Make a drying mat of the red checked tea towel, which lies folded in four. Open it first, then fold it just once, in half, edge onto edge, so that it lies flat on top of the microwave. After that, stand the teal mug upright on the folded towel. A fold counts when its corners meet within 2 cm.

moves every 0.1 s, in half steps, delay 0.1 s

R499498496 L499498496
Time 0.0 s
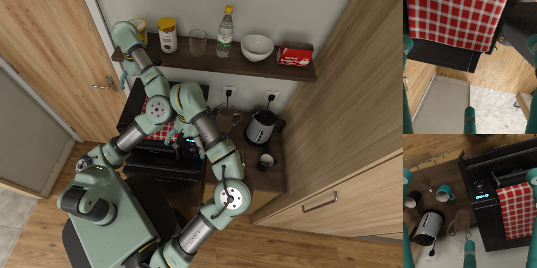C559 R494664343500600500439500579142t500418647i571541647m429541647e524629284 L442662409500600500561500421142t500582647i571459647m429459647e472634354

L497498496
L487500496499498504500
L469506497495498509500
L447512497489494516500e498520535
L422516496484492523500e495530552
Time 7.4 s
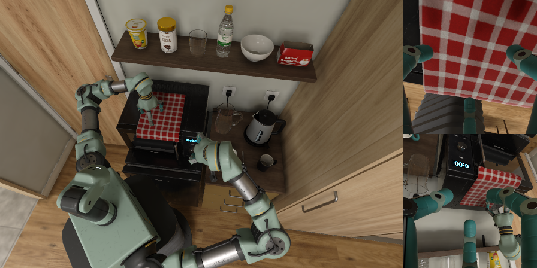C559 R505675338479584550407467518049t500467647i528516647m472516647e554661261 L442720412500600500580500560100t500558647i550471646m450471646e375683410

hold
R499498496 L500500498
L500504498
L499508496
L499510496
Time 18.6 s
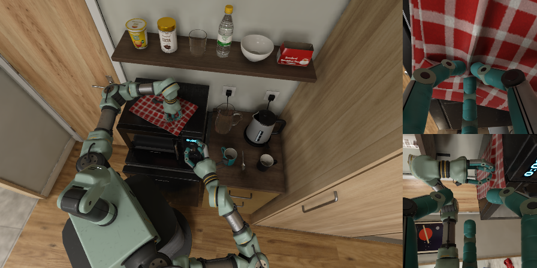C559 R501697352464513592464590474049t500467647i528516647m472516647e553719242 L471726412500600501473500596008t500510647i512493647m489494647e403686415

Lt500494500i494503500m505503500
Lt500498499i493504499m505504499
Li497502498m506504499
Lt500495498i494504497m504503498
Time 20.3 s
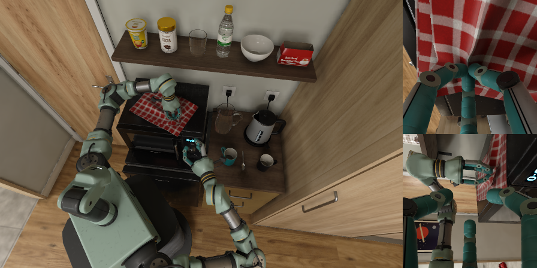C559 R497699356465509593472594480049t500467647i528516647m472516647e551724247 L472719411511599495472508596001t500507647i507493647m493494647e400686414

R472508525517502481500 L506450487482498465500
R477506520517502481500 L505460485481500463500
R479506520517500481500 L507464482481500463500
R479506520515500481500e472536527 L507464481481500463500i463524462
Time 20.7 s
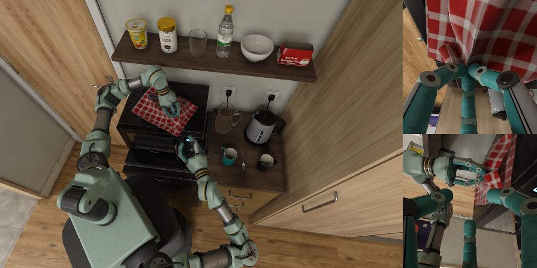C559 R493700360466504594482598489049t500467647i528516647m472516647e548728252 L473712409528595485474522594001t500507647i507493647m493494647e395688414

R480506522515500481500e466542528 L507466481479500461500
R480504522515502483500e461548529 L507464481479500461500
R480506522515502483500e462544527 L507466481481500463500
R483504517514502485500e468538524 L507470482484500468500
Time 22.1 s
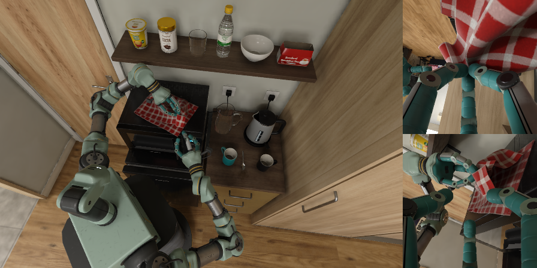C559 R488702368467496594499600504049t500467647i528516647m472516647e538740260 L477703404559574469487547587001t500507647i507493647m493494647e384698412

L497498496
hold
R499496496
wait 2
R500500502501492504500 L499494496500500498500
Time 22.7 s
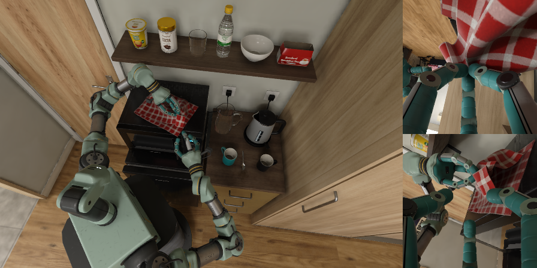C559 R488702368467496594499600504049t500467647i528516647m472516647e538740260 L476703404559574469487547587001t500507647i507493647m493494647e384698412

R504500509501486508500 L499490496499500496500
R509504519504476511500 L499486496499500492500
R512502522505470515500 L499484496498500490500
R514502522505470515500 L499484496498500490500
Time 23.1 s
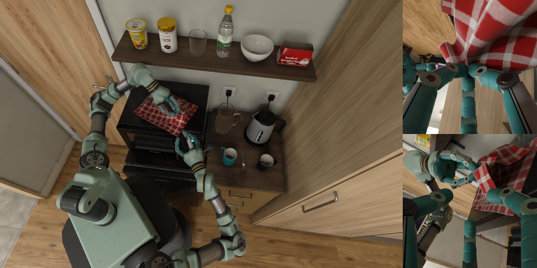C559 R488703370458493591494600504049t500467647i528516647m472516647e540737260 L476702404561572468488548587001t500507647i507493647m493494647e383698411

R514500522505476515500 L499484496500500490500
R516502520504480513500 L499486496501500492500
R520502521504480513500 L497484496499500492500
R524502522507476515500 L497484496498500490500
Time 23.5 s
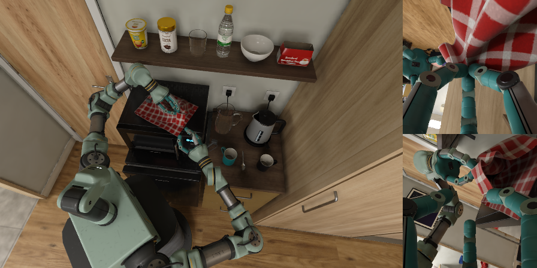C559 R490704374446487583484599506049t500467647i528516647m472516647e551717261 L476699404565569468491549587001t500507647i507493647m493494647e381699411

R523502524507468517500 L497482496498500488500
R517506525507464517500 L497482496500500488500
R512504522504468513500 L499484496498500490500
R507504515502474512500 L499484496499500492500
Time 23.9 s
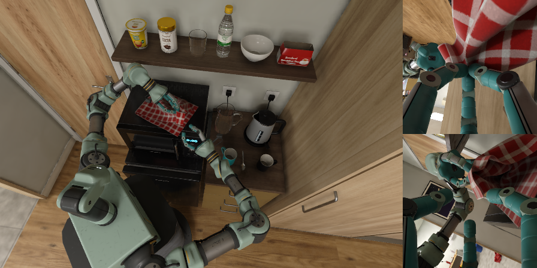C559 R494704379434478572474596506049t500467647i528516647m472516647e553695271 L476697404569564467494550586001t500507647i507493647m493494647e380700410

R503500508501484508500
hold
hold
hold
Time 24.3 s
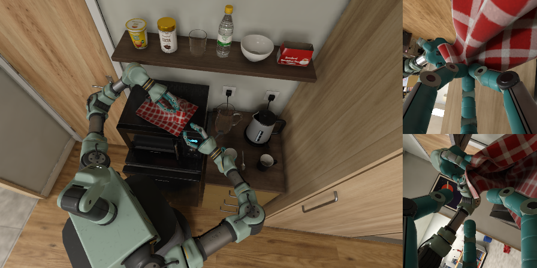C559 R495705381429474565469595504049t500467647i528516647m472516647e550694277 L476696404571562467495551586001t500507647i507493647m493494647e379700410

R499496496
hold
R496496499t500502499i498499499m502499499
R489494506t500507498i492495497m508495497
R480490514t500502500i498499500m502499500
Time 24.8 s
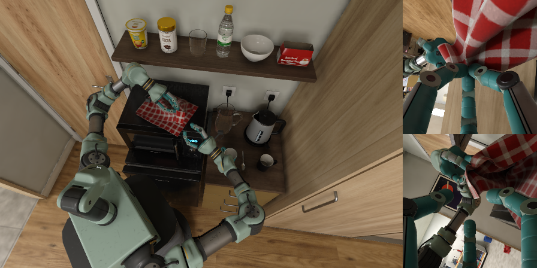C559 R495705381429474566469595504047t500468646i527516646m473516646e550694278 L476696404571562467495551586001t500507647i507493647m493494647e379700410

R471486521t500507498i491495497m509495497
R466484526t500498501i502501502m498502502
R461482529
R461484531
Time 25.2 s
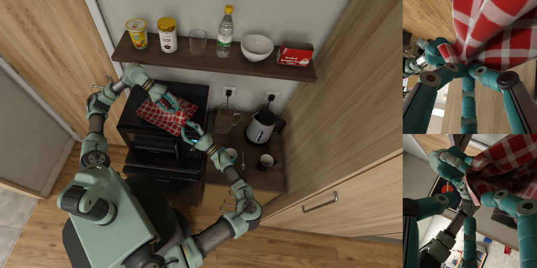C559 R490703385429474565469595504037t500472646i522513646m478513646e548694281 L476696404571562467495551586001t500507647i507493647m493494647e379700410

R461484529
R464484527i501501500m499500500
R471486521
R478488514
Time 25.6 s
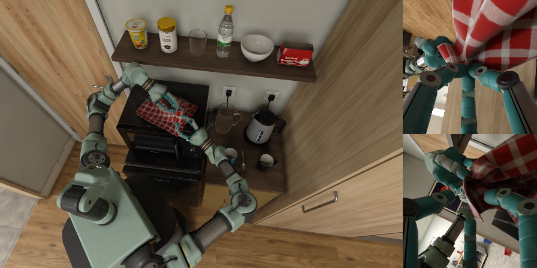C559 R484701391429474565469595504043t500470646i525515647m475515647e545694287 L476696404571562467495551586001t500507647i507493647m493494647e379700410

hold
hold
hold
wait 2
Rt500505500i495497500m505497500
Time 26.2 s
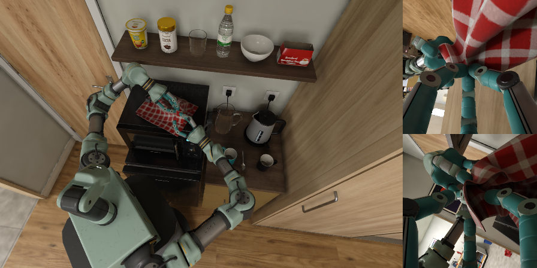C559 R482700393429474566469595504044t500470646i526515647m474515647e543693289 L476696404571562467495551586001t500507647i507493647m493494647e379700410

hold
Rt500505500i495497500m505497500
R499498496502500500500t500505500i495497500m505497500
Rt500505500i495497500m505497500
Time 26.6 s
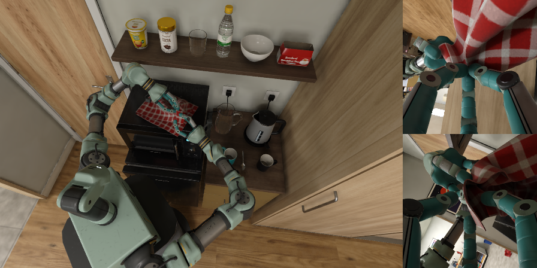C559 R482700393429474566469595504032t500475646i521512647m479512647e543693289 L476696404571562467495551586001t500507647i507493647m493494647e379700410

Rt500505500i495497500m505497500
Rt500505500i495497500m505497500
Rt500505500i495497500m505497500
Rt500505500i495497500m505497500
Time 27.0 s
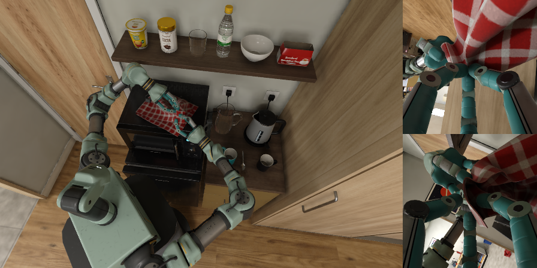C559 R482700393429474565469595505019t500482647i515509647m485509647e543694290 L476696404571562467495551586001t500507647i507493647m493494647e379700410

Rt500505500i495497499m505497499
Rt500505500i495497499m505497499
R499496496t500505500i495497500m505497500
Rt500505500
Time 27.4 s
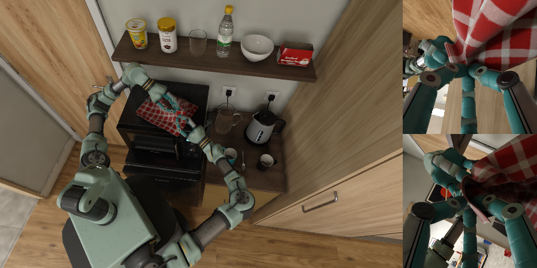C559 R482700393429474565469595505006t500488647i509505646m491505646e543694290 L476696404571562467495551586001t500507647i507493647m493494647e379700410

Rt500505500i495497500m505497500
Rt500505500i494496499m506497499
Rt500506500i493496499m507497499
Rt500507499i497498498m508497499
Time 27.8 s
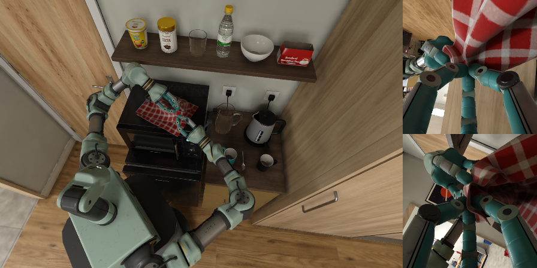C559 R482700393429474565469595505002t500491648i508505649m492503648e543694290 L476696404571562467495551586001t500507647i507493647m493494647e379700410

Rt500506497i491495495m508497496
Rt500519488i474485482m524487482
Rt500529479i461478466m535480466
Rt500534473i457476456m540477457
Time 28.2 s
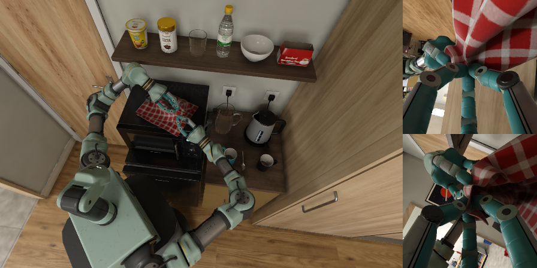C559 R482700393429474565469595505000t500494648i509504649m494502648e543694290 L476696404571562467495551586001t500507647i507493647m493494647e379700410

Rt500534474i457477457m540478458
hold
R499496496500500500500
R493494495
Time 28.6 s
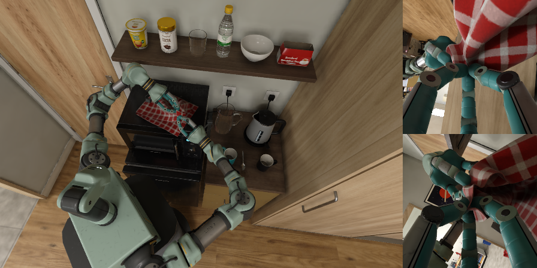C559 R483700393429474566470595505000t500495647i507505648m494503648e543694289 L477696404571562467495551586001t500507647i507493647m493494647e379700410

hold
hold
hold
hold
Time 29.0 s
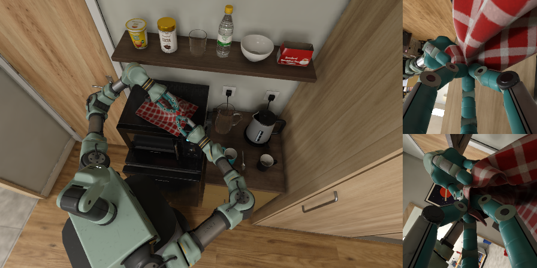C559 R481700393429474565470595505000t500496647i508502649m495503648e543693290 L476696405571562467495551586001t500507647i507493647m493494647e379700410

hold
R503498493
R503498493
hold
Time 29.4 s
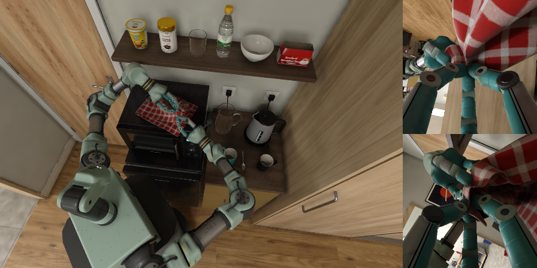C559 R482700393429474566470595505000t500496647i508502649m495503648e543693290 L476696404571562467495551586001t500507647i507493647m493494647e379700410

hold
hold
R501496496
hold
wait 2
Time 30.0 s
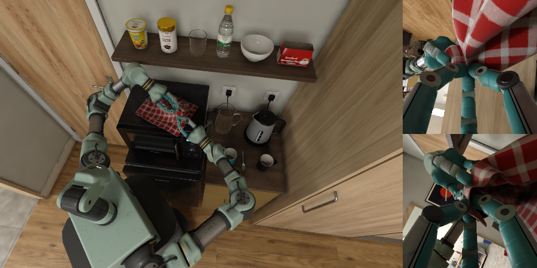C559 R482700393429474565470595505000t500496647i508502649m495503648e544693289 L476696404571562467495551586001t500507647i507493647m493494647e379700410

hold
Lt500468476i464523464m536523464
Lt500481486i476516479m524516479
Lt500503496i498503494m502503494
Lt500515499i512495499m488495499
Lt500517500i514494500m486494500
Li514493502m486493502
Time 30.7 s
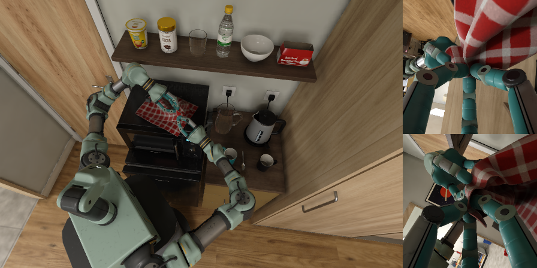C559 R482700393429474565470595505000t500496647i508502649m495503648e543693289 L476696404571562467495551586006t500511645i509494644m491494644e379700410

Lt500505501i506497501m494497501
Lt500500501i501499500
Lt500499500i499500500m501500500
Lt500499500
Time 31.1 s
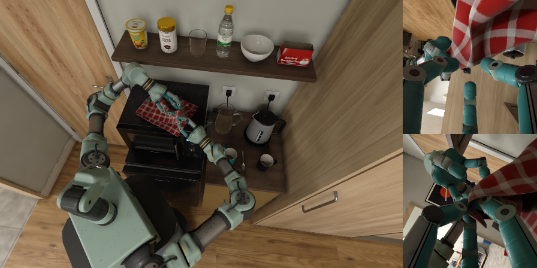C559 R482700393429474566470595505000t500496647i508502649m495503648e544693289 L476696404571562467495551586031t500524647i521488646m479488646e379700410

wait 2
L484484503t500505500i504497500m495497500
L469472508502500500500t500514500i512493500m488493500
R502494502495500505500 L455464510506498501500t500519500i516491500m484491500
R507488505486498511500 L454466506513500502500
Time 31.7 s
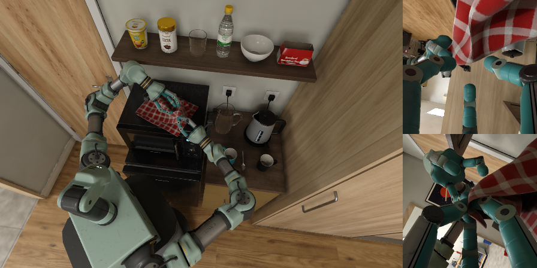C559 R483700393429474566470595505000t500496647i508502649m495503648e544693289 L473693406571562467495551586047t500532647i527484646m473484646e378699410

R512486508475498519500 L462476501519498503500
R516486509468496524500 L471484495525500504500
R518486509464496529500 L480492491527500505500
R518484511462496529500 L482494489529500505500
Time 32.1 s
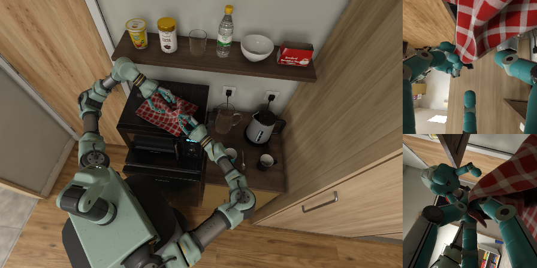C559 R485699395431476568459591490000t500496647i508503649m495503648e544691290 L467690407570567475494541591069t500543647i537479646m463479646e372694409

R518486511462496529500 L484498489529498505500
R519484513462496529500 L481500487529498505500
R519484513462496529500 L482500489529498505500
R519484513462496529500 L483502487529500505500
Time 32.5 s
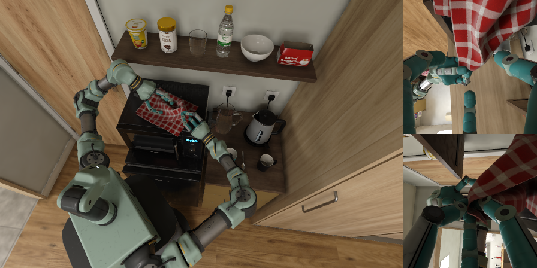C559 R489696398433480571443576468000t500496647i508503649m495503648e543685290 L464690406568572489492522597069t500543647i537479646m463479646e368690408

R521486513463498531500 L486504488530502507500
R521486513465498531500 L490506488532506509500
R521488515465500533500 L492508489533510512500
R521488515465502533500 L494510489535512516500
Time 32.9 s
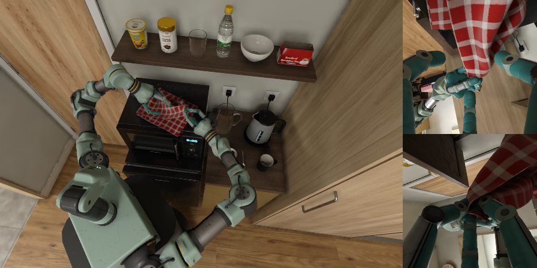C559 R492695401435483574433558454000t500496646i508503649m495503648e543681291 L462691405565576500493506600069t500543647i537479646m463479646e367689407

R521488515465504533500 L494512489535512516500
R519488513465504533500m540477457 L496514487535512516500
R519490513465502533500 L496516487535512516500
R517490513467502532500 L498518488535512516500
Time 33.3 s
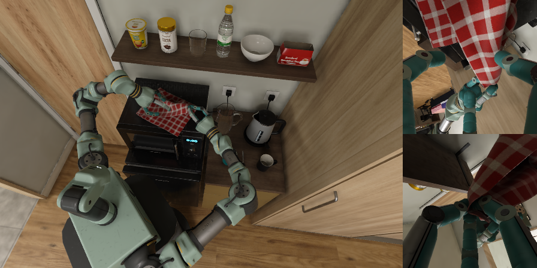C559 R496693404439487578423533446000t500496646i508503649m494503649e542677292 L461694404558580512501485599069t500543647i537479646m463479646e370687409

R517492513467502532500 L498518490536512518500
R516494511467504532500 L500520490536512518500
R516494511467504534500 L502522489532514521500
R514494510468504536500 L505524491528516521500
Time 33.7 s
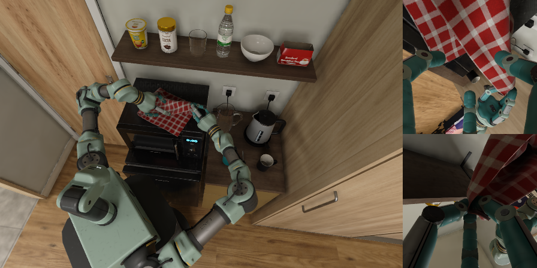C559 R499693407442491581418506443000t500496646i508503649m494503648e541674293 L460698403551582525511464593069t500543647i537479646m463479646e374686410

R514494510470502538500 L505526493525516524500
R512494508470504538500 L505528493525516526500
R512494508472504537500 L505530493525516526500
R509496506472504537500 L507532493525516526500
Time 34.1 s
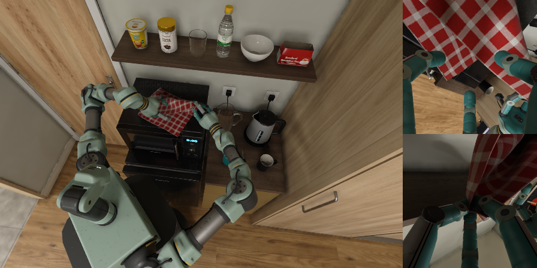C559 R501692409446493584419478446000t500496646i508503649m495504648e540672293 L461703403542584534525453585069t500543647i537479646m463479646e380684412

R509496506472504537500t500531476 L507532493525514526500
R509496505472502537500 L507530493525514524500
R507496505477502530500 L505524493520512521500e533484504
R505496503482502524500 L503518495515510516500e519484503
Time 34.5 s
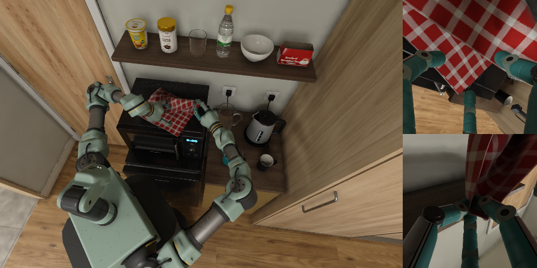C559 R503692411449495586426451453000t500497646i508503649m495504649e539670294 L462709402533584543540446574069t500543647i537479646m463479646e387682413

R502496500 L501510496
R499496496495502507500
hold
hold
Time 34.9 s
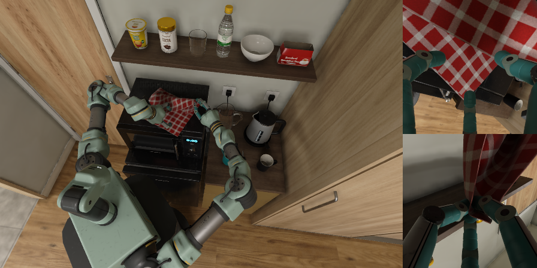C559 R504692412450497586430443457000t500497646i508503649m495504649e538669295 L462711402530584546545445570069t500543647i537479646m463479646e389680413

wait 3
R497498496
R495496497
hold
hold
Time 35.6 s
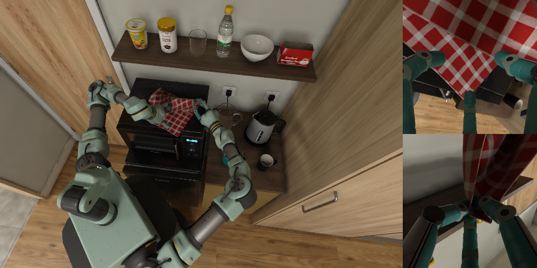C559 R504692412450497587430443457000t500497646i508503649m495504649e538669295 L462711402530584546545445570069t500543647i537479646m463479646e389680413

hold
L509516505500498502500
L520536511500494502500e513510504
L527552517500492502500e521514502
R499498496 L527552517500492502500e521512502
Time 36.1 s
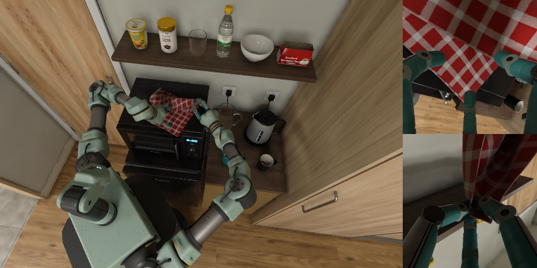C559 R503692412450497587430443457000t500497646i508503649m495504649e538669295 L464715404529584546544446571069t500543647i537479646m463479646e391681414

L518536511500494502500
hold
hold
hold
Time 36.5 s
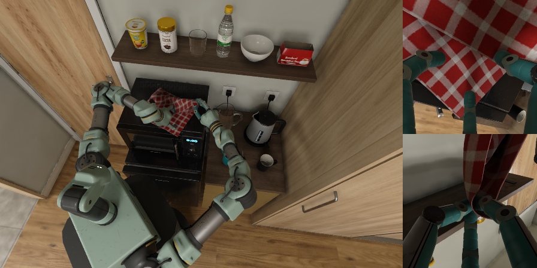C559 R504692412450497587430443457000t500497646i508504649m495504648e538669295 L467721406526584547542446573070t500543647i537479646m463479646e393682414

R497496494
L499498496
hold
hold
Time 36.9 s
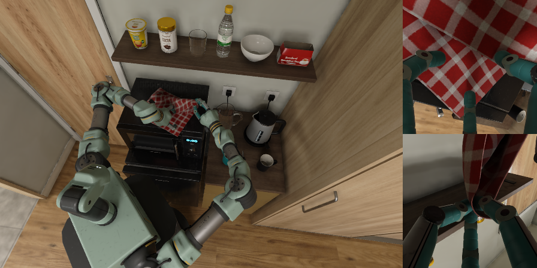C559 R503692412450497587430443457000t500497646i508504649m495504648e538669295 L467721406526584547542446573070t500543647i537479646m463479646e393682414

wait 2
L499500496
L499502496
L499504496
L499504496
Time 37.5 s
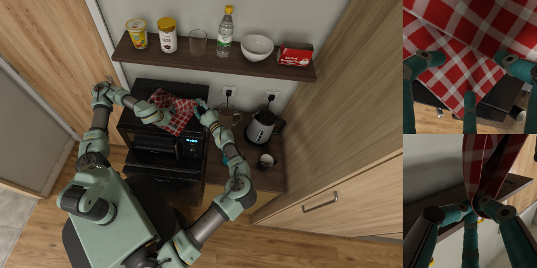C559 R503692412450497586430443457000t500497646i508504649m495504648e538669295 L467722406526584547542446573070t500543647i537479646m463479646e393683414

L499504496
L499504496
L499504496
L499504496
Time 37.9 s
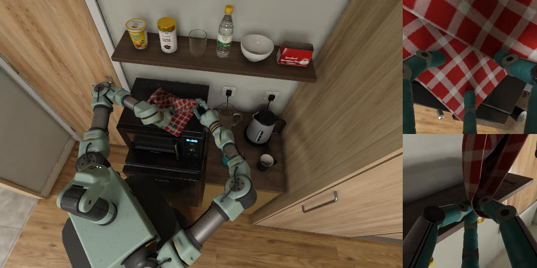C559 R503692412450497587430443457000t500497646i508504649m495504648e538669295 L467723406526584547542446573070t500543647i537479646m463479646e393683414

L499504496
L499504496
L499504496
L499496496
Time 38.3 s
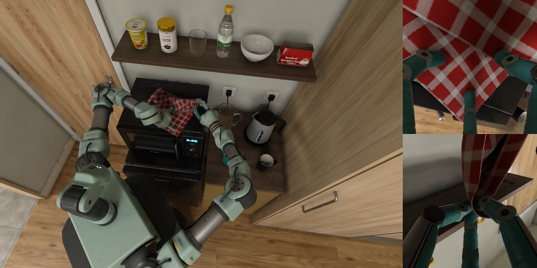C559 R503692412450497586430443457000t500497646i508504649m495504648e538669295 L467724406526584547542446573069t500543647i537479646m463479646e392684414

L500496498m499498501
Li500498501
hold
hold
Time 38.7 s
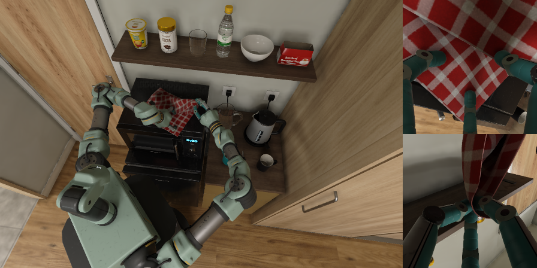C559 R503692412450497587430443457000t500497646i508504649m495504648e538669295 L467724406526584547542446573069t500543647i537479646m463479647e392684414

hold
Lt500496500i497502500m503501500
L499500494t500495500i495503500m505502500
Lt500495500
L499500492t500494500i495503500m505502500
